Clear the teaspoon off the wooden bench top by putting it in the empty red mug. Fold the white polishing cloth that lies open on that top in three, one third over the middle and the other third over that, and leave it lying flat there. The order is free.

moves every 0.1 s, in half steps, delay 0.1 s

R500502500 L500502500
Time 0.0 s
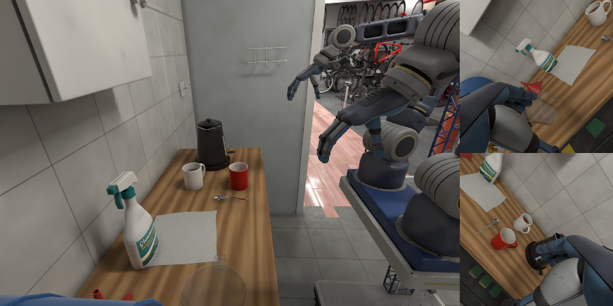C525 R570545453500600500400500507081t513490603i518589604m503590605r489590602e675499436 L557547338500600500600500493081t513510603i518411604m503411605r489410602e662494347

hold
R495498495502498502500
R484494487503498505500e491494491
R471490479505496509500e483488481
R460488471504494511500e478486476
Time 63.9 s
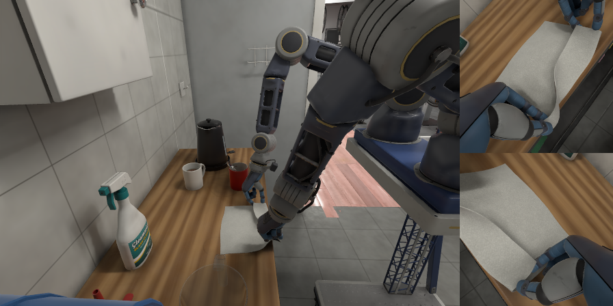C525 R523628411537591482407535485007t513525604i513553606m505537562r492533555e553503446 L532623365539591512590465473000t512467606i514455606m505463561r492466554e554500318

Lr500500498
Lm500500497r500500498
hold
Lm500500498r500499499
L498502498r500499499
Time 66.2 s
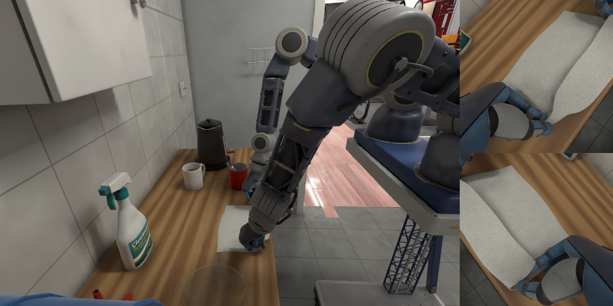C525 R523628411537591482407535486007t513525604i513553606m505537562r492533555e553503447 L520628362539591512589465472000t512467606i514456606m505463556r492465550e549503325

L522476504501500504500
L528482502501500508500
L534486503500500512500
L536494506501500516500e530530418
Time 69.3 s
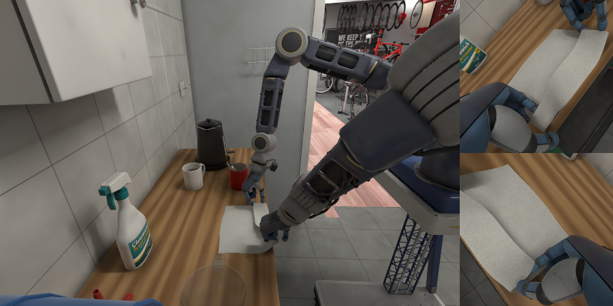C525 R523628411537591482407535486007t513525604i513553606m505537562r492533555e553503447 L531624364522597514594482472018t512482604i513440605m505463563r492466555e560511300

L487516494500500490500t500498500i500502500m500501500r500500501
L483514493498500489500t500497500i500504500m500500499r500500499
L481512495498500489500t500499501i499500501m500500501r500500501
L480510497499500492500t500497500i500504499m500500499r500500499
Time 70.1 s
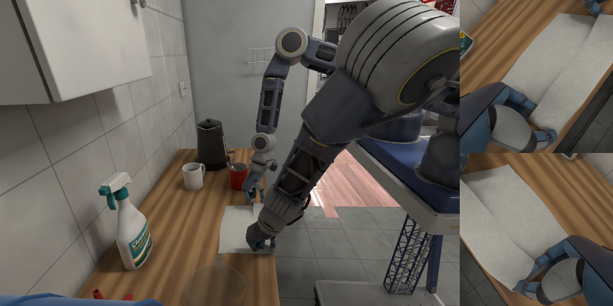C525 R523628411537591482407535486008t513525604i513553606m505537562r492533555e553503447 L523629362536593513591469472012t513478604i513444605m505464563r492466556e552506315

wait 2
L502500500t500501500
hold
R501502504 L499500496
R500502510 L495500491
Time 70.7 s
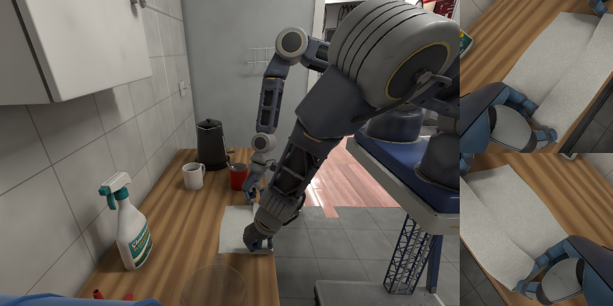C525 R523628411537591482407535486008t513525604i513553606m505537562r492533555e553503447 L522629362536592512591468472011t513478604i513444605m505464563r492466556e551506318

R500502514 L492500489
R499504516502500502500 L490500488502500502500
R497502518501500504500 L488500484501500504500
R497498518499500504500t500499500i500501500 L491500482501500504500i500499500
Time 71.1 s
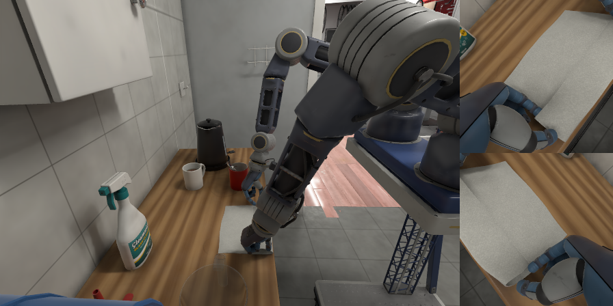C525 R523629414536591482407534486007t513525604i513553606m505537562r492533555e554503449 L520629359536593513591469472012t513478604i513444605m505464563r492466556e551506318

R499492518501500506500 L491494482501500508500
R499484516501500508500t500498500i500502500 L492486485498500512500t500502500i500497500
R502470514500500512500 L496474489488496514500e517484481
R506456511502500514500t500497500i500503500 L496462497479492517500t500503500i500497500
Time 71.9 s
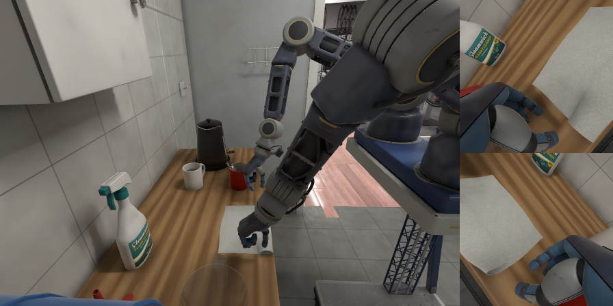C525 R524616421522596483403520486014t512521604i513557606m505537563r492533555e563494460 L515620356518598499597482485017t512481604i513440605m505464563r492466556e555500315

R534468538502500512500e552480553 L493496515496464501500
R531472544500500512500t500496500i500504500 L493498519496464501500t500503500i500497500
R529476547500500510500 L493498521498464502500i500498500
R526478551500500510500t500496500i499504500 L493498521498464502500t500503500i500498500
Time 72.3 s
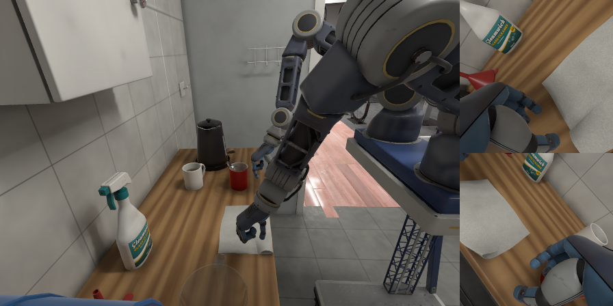C525 R530609429512598484401510486019t512517604i513561606m505537563r492533555e575490472 L514618360516599500598484512022t512484604i513437605m505464563r492466556e552500322

R526478551500498510500 L493500521498464502500e485508532
R525480549500500510500i500502500 L495500521496466501500t500503500i500497500e485510530
R516488529 L495500519496466501500i500498500e485512532
R507498509500500502500 L495500521498464502500t501503500i500497500e485514532
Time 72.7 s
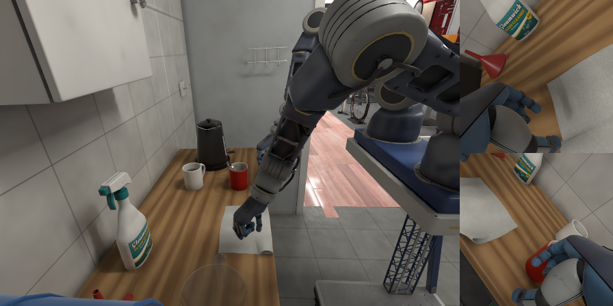C525 R535604440505599485401502486025t512513604i512565606m505537563r492533555e587488482 L512618364515599502591485538026t512487604i513435605m505464563r492466556e549501329

L493502521498464502500
L493502521498466502500t500503500i500497500
L493502521498466502500
L493502519496464501500t500503500i500498500
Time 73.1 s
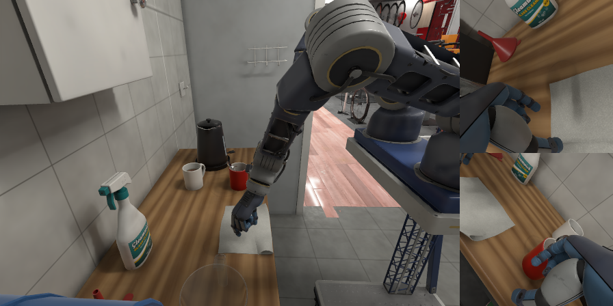C525 R536603441504599485401502486025t512513604i513565606m505537563r492533555e589488483 L510618369513599504578487561030t513490604i513432605m505464563r492466556e546504336

L495504517496464501500t500502500
L497506516497464504500t500502500i500498500
L495506515497464504500e491524521
L495504515498464502500t500502500i500498500
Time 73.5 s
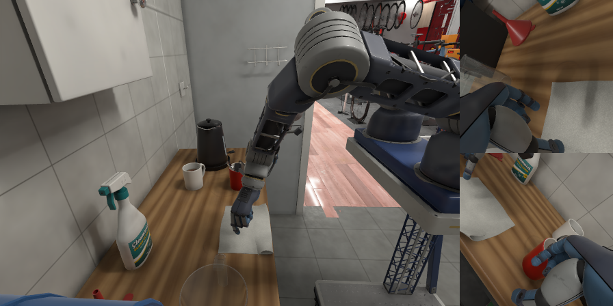C525 R536603441504599485401502486025t512513604i513565606m505537563r492533555e589488483 L509618373510599505558490581034t513492604i513430605m505464563r492466556e543508343

L497506516498466502500
L497506516498466502500t500502500i500498500
L496508514498464502500
L496506514496464501500t500502500i500498500
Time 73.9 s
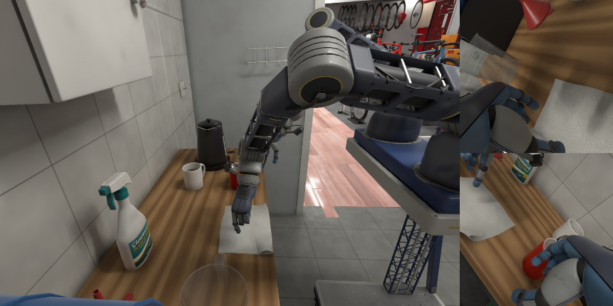C525 R536603441504599485401502486025t512513604i513565606m505537563r492533555e589488483 L507619376508600505535492594036t512494604i513428605m505464563r492466556e541513348

L498506514496464501500
L498506514498464502500t500502500i500498500
L497508516498466502500
L495508515498466502500t500502500i500498500
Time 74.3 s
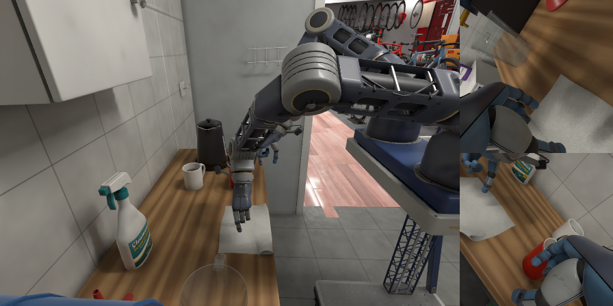C525 R536603441504599485401502486025t512513604i513565606m505537563r492533555e589488483 L506621380505600505507495600039t512496605i513426605m505464563r492466556e540518353

L496508514498464502500t500502500i500498500
L498508514498464502500t500502500i500498500
L498508514498464502500
L497508516498466502500t500502500i500498500
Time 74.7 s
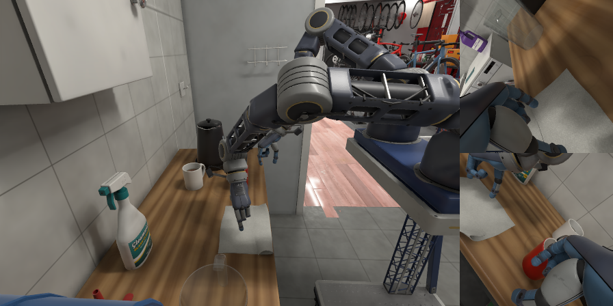C525 R536603441504599485401502486025t512513604i513565606m505537563r492533555e589488483 L505622383503600504480497598043t512498605i513423605m505464563r492466556e539524357

L497508516496466501500
L495506515495464503500t500502500i500498500
L495508515497464504500
L496508512498468502500i500499500
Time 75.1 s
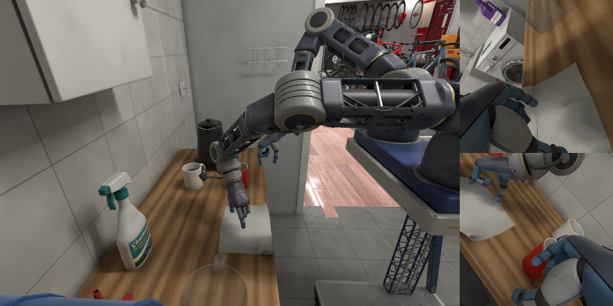C525 R536603441504599485401502486025t512513604i513565606m505537563r492533555e589488483 L504624386501600502455499589046t512500604i513421605m505464563r492466556e539530362

L499506508500480500500
hold
hold
L502500498
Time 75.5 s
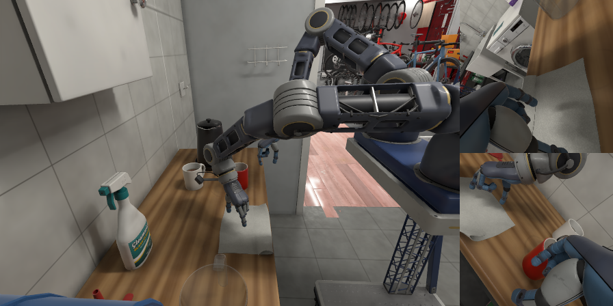C525 R536603441504599485401502486025t512513604i513565606m505537563r492533555e589488483 L503625388500600501441499581047t512501604i512420605m505464563r492466556e539534364

L502502498
L506516499498500500500
L510528500496500499500
L508530499
L506526499
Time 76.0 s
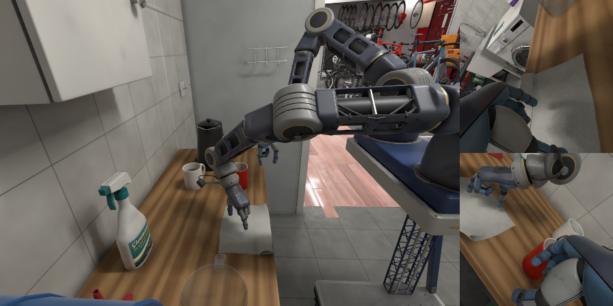C525 R536603441504599485401502486025t512513604i513565606m505537563r492533555e589488483 L504629388500600500441500581047t512501604i512420605m505464563r492466556e539536365

L504522501
L502518500500500500500
L500512498
L500508500500502500500
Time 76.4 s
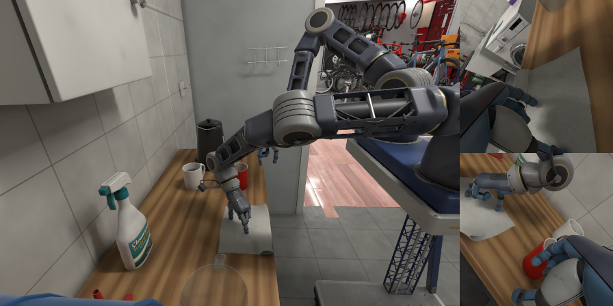C525 R536603441504599485401502486025t512513604i513565606m505537563r492533555e589488483 L505632388500600500441500581047t512501604i512420605m505464563r492466556e539539366

L495508503498516500500t501500500
L489508508498530500500
L486508510500536498500
R502500500 L487508508500538498500t501500500
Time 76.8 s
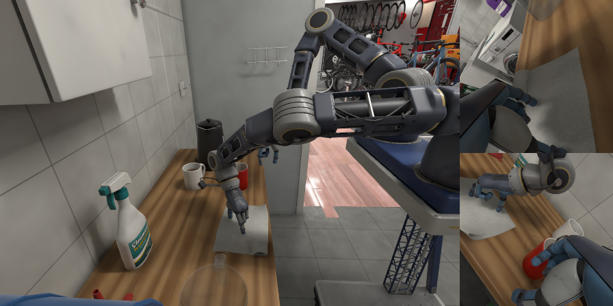C525 R536603441504599485401502486025t512513604i513565606m505537563r492533555e589488483 L502632389500600500454500589047t512501604i512420605m505464563r492466556e539539367

L488508510498538500500
L488508510498538500500i501501501
L489508508498538500500
L489508508498538500500
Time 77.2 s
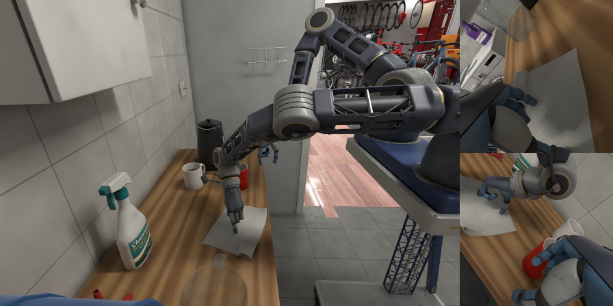C525 R536603441504599485401502486025t512513604i513565606m505537563r492533555e589488483 L499632391500600500480500598047t513501604i512419605m505464563r492466556e540537370

L491508509500538500500t501501500
L491508509500536500500i501502500
L493508507498536500500
L495508507500538500500t500501500e499492496
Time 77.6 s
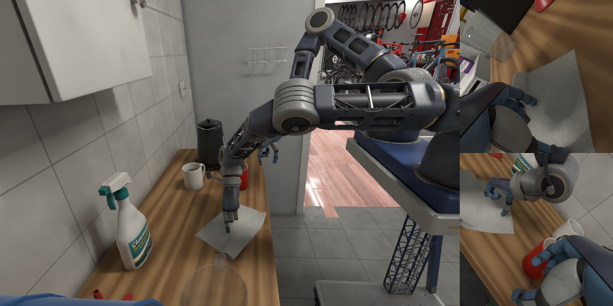C525 R536603441504599485401502486025t512513604i513565606m505537563r492533555e589488483 L496632392500600499507501600047t513501604i513420605m505464563r492466556e540534371

L499508508500538500500i501502500e499490494
L501508506498538500500e501486494
L503508505498538500500t499500500i500501500
L506508503500538500500
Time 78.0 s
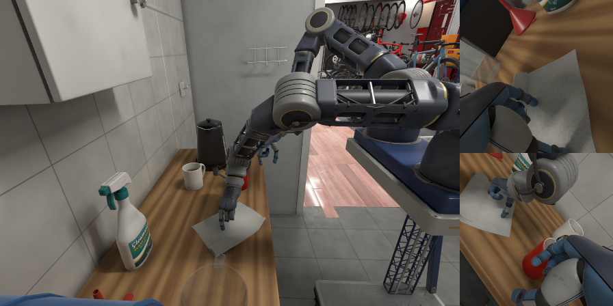C525 R536603441504599485401502486025t512513604i513565606m505537563r492533555e589488483 L495632394499600499534501594048t514502604i513421605m505464563r492466556e540531369

L510508504500538500500t498499500
L510508502498538500500
L512508502498538500500t497498501
L512508500500538500500
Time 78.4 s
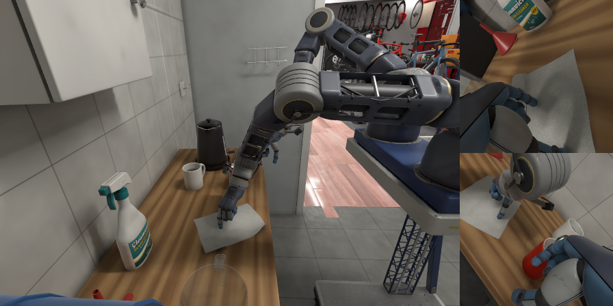C525 R536603441504599485401502486025t512513604i513565606m505537563r492533555e589488483 L496632395499600500559501581048t514503604i513421605m505464563r492466556e540526368

L512508498500538500500i500500501
L512508498498536500500t497497500
L512508498498536500500
L512508498500538500500t499496501i501505501m500500499r500500499e499492484
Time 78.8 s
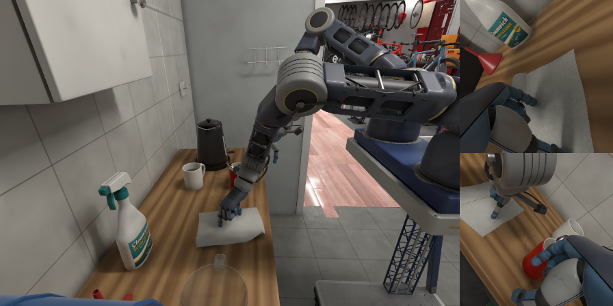C525 R536603441504599485401502486025t512513604i513565606m505537563r492533555e589488483 L498632395499600500579501562048t513502605i512419606m505464563r492466556e540521365

L512508498500538500500t500489502i501513501m500500497r500500498e499490480
L512508498500538500500t500482501i501520500r500500497e499494482
L511510496498538500500t500480500i501520499m500500497
L511512492498538502500t500485499i501512499m500500497r500500498
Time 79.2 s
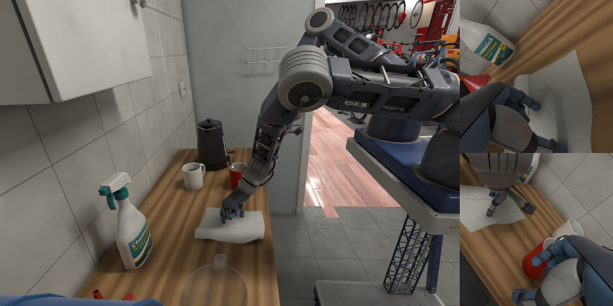C525 R536603441504599485401502486025t512513604i513565606m505537563r492533555e589488483 L500632395499600500593500538033t514494606i513434606m505463560r492466553e540518361

L511512492500538502500t500485497i501509497r500500498
L512512490500536500500t497515498i499479500m500500504r500500503
L514512490498536502500t496522498
L515510492498538502500t496527498i499479500
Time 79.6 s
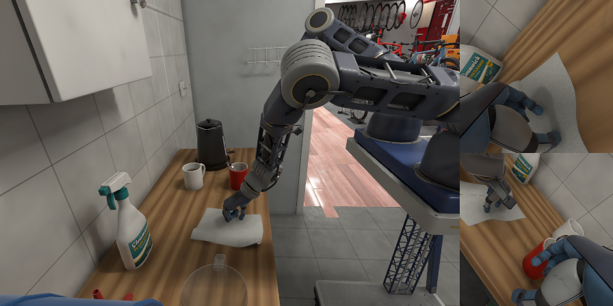C525 R536603441504599485401502486025t512513604i513565606m505537563r492533555e589488483 L501632394499600501599500511026t515488605i513435606m506464560r492466554e541515357

L519510493500538500500t497521497i500486498
L520510491500538500500t498514497i500491498e499506455
L522508491500538500500
L524506492500538500500t499505499
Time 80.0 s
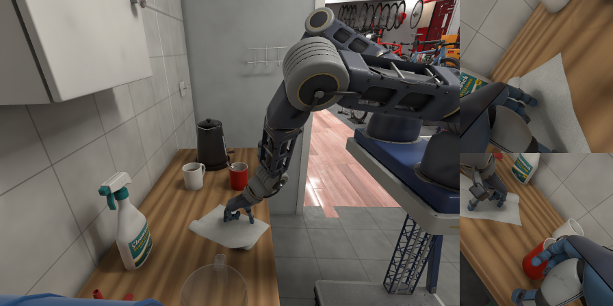C525 R536603441504599485401502486025t512513604i513565606m505537563r492533555e589488483 L504632392499600500599501483055t512508603i512419605m505463563r492466556e541514350

L526506490500538500500t499501500
L528506490500536500500t500498500i501500500
L530506491502536500500t500497500
L530506489502538500500t500496501i501501501
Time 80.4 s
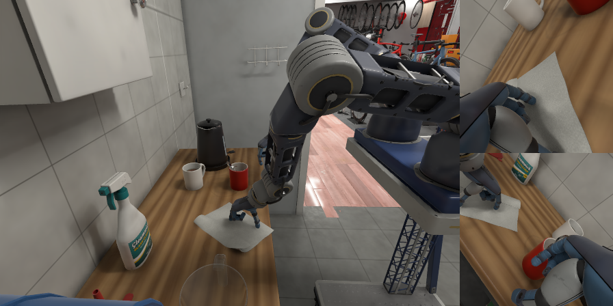C525 R536603441504599485401502486025t512513604i513565606m505537563r492533555e589488483 L509632391499600500590501457057t512509603i513416604m505463563r492466556e542514342

L532506487500538500500t500495501i500502501
L532506489500538500500t500494501i500503501
L532506489500538500500t501494501i500504501
L532508487502536500500t501495501i500504501
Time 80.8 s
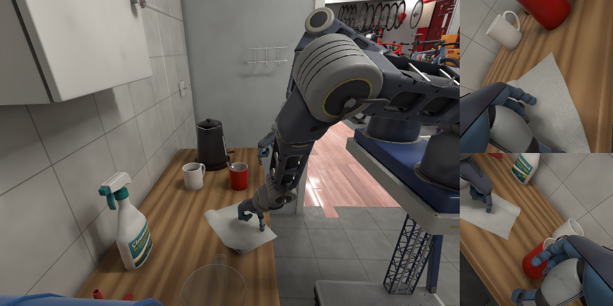C525 R536603441504599485401502486025t512513604i513565606m505537563r492533555e589488483 L515632389499600500575501434051t512503603i513417605m505463563r492466556e543514334

L532508487502536500500t501496501
L531508487500536500500i500503500
L520508491502522500500
L509508495502508500500t502499500
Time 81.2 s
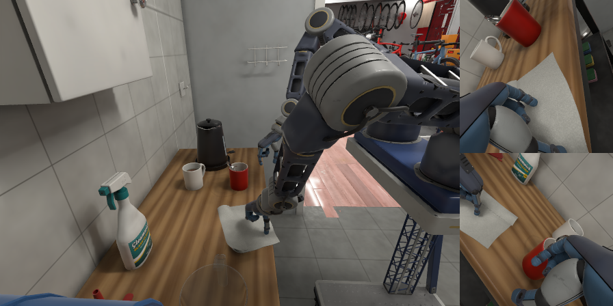C525 R536603441504599485401502486025t512513604i513565606m505537563r492533555e589488483 L521632387499600500556500417044t512498604i512420606m505463563r492466556e545515325

Lt502500500
Li500499500
L504508499t502501500
L504508499502502502500i500499500
L506508499501508504500i500499500
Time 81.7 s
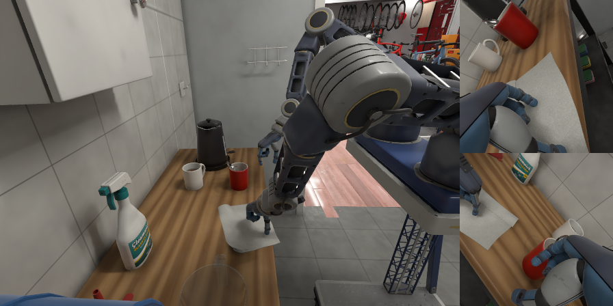C525 R536603441504599485401502486025t512513604i513565606m505537563r492533555e589488483 L521632386500600500554500416044t512498604i513421605m505463563r492466556e546516324

L511508498499516506500t502501500
L511508496499520508500t502502500
L511508494499520508500
L511510494499520508500
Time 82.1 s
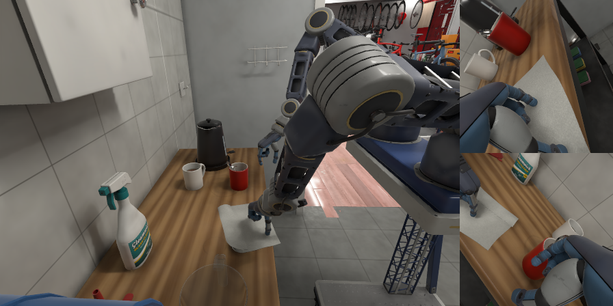C525 R536603441504599485401502486025t512513604i513565606m505537563r492533555e589488483 L522632386495600499544501410045t514498604i512420605m505463563r492466556e546516323

L509510493499522508500
L509510493499522508500t500501500
L509508493499520508500
hold
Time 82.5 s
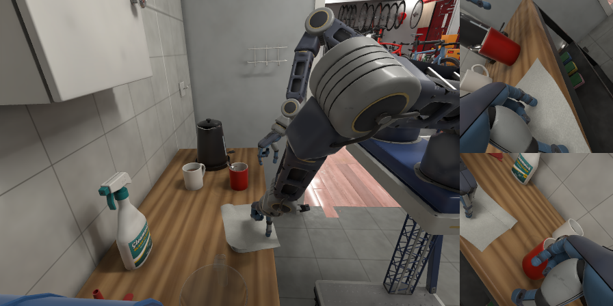C525 R536603441504599485401502486025t512513604i513565606m505537563r492533555e589488483 L524632385490599497529500404046t514499604i512420605m505463563r492466556e546516321

L505508497502504502500
L502508498i500501500
hold
Lt501500501
L505508495501506504500i501501500
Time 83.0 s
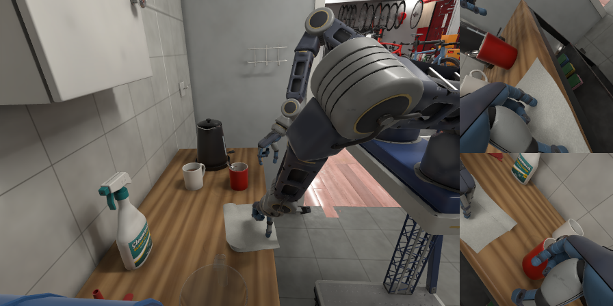C525 R536603441504599485401502486025t512513604i513565606m505537563r492533555e589488483 L524632385488599497526500403046t514500604i512420605m505463563r492466556e547517321

L508508489501514506500t502500501
L508510487501516506500
L506510487501516506500i500499500
L508510489501516508500
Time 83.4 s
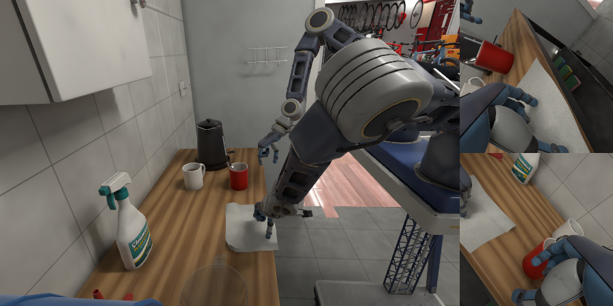C525 R536603441504599485401502486025t512513604i513565606m505537563r492533555e589488483 L525632384484599498517500401045t514500605i513421605m505463563r492466556e548517318

L508510487501516508500
L508510487503516507500
L508508489503514507500t502503500i499499500
L506502491501508504500i500499500
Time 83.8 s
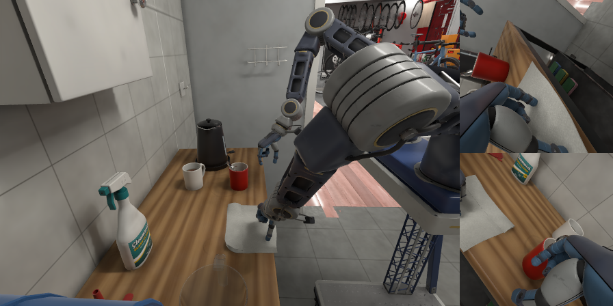C525 R536603441504599485401502486025t512513604i513565606m505537563r492533555e589488483 L526632382479598499505500400046t513500605i513420605m505463563r492466556e549519314

L505494497502502500500
L502474498504486501500
R501502496 L502456498506472501500t499499500i500502500
R501510482503496505500 L501460494508466501500t498499500i500501500e509456506
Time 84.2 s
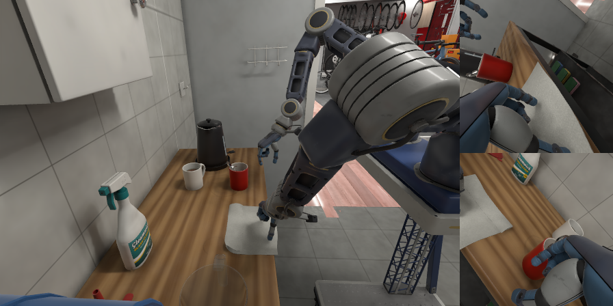C525 R536603441504599485401502486025t512513604i513565606m505537563r492533555e589488483 L526628381477597499510502401049t515502605i513419605m505463563r492466556e550516313

R500516465505492507500 L502474488508466499500e511476494
R499518457507490507500 L502484486510466500500t499494501i500506501m500500499r500500499
R497520455507490507500 L502488488510468502500t499497500i500503500r500501500
R497520455507492509500 L500492488510468502500t499491501i500510501r500500499
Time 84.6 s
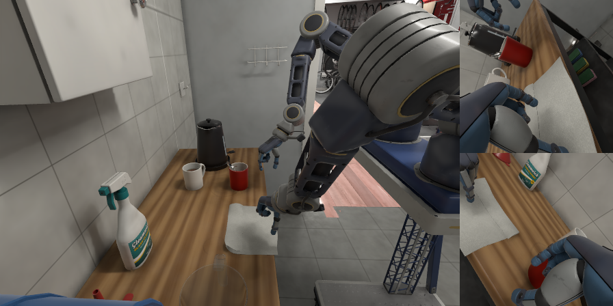C525 R535606433500599489402498480025t512513604i513565606m505537563r492533555e583490481 L526622379477597500536509407044t513499605i513423606m505463562r492466555e552509313

R497518457507492509500 L500494488510466502500t500499499i500501499r500500501
R499520457507490507500 L502494486512466500500t500493500i500508500r500500499
R500522460507490509500e464530484 L502494486512468500500t500501499i500498499m500500501r500500501
R500524460507490509500e466536486 L502494486510468502500
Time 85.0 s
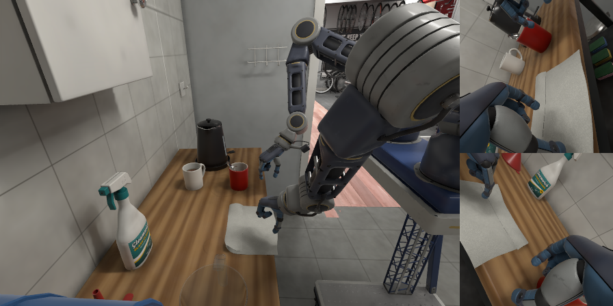C525 R534610424494600493404493473025t512513604i513565606m505537563r492533555e574495476 L526620376477597503558516420035t513493605i513429606m505463562r492466555e554510310

R502524462505492509500 L502494486510466502500t500501500i500497500
R505524470501498516500 L502498486510466502500
R507524479496504524500 L504500486510468500500i500502500
R508526485494506525500 L506500489510468500500t500493500i500508500m500500499r500500499
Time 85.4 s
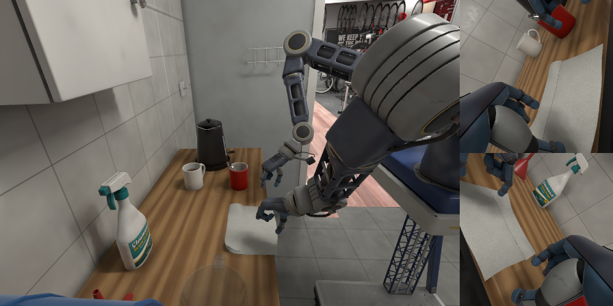C525 R534616417484599495406483470025t512513604i513565606m505537563r492533555e567505474 L527619373475597504576522438037t513494605i513426605m505463563r492466556e555512308

R510526487494508525500 L508502487512468502500t500497500i500504500e505538479
R512526486494508525500 L511508484515474510500t500491499i500509499
R512528486494506527500 L516514478515482519500t500498500i500501500
R512528490494506527500 L522524475517488523500t500494499i500507499
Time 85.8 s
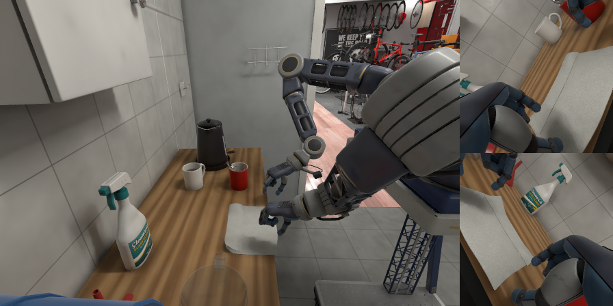C525 R536621414465593492410464476025t512513604i513566606m505537563r492533555e565523479 L528620370469595508585531458027t513488604i513435605m505463562r492466555e556520302

R512528490492508525500 L526532476518490527500t500501500i500500501m500500501
R510530487492508525500 L528536476520490530500t500499500
R510528487494506525500 L528536478518492527500t500501500i500498500
R507518493497504516500 L520522489511496518500
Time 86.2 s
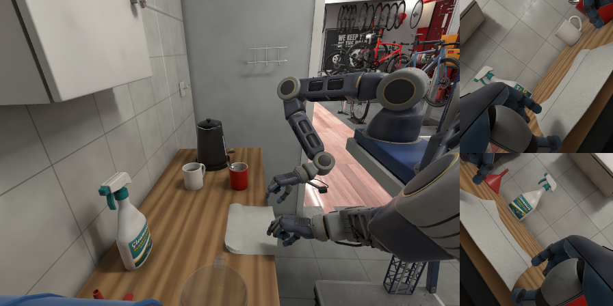C525 R537626411447584489417446483025t512513604i513566606m505537563r492533555e566544480 L533626365450585517580552471025t513487604i513435606m505463563r492466555e564541291

L509508497
Li500499500
hold
hold
hold
